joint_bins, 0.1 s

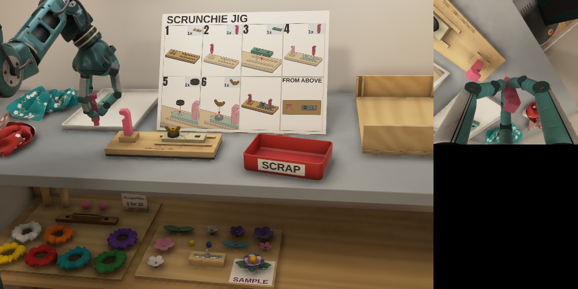R joints -2 6 104 -32 -97 -119, 420 -30 106, -7 10 -99, -39 92 12, 9, tips 0 -8 149, 13 7 150, -14 8 151. Torso joints 808. Camera -575 -635 541, 86 28 -43, 28 -96 -6

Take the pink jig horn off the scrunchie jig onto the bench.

123 128 126 131 132 127 0 128 128 128 128 128 128 129 128 128 128
